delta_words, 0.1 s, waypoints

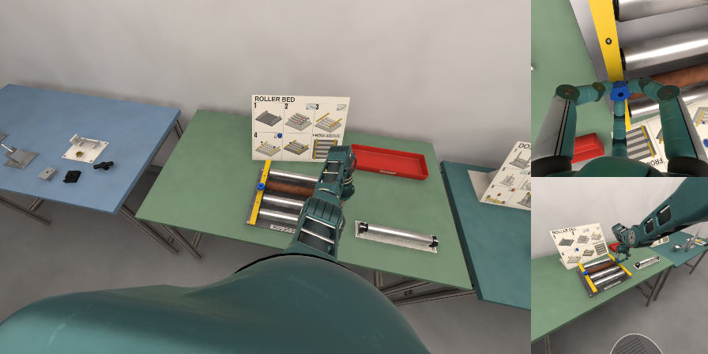R 243 777 424, -14 98 16, -61 -21 76, 24, tips 0 -19 150, 19 11 151, -18 10 151. Base. Camera 861, 0 83 56, 100 0 0

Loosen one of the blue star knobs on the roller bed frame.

R left 1 ccw 42 tipright 1 close 3t500529482i460477466m539479467 B500500500
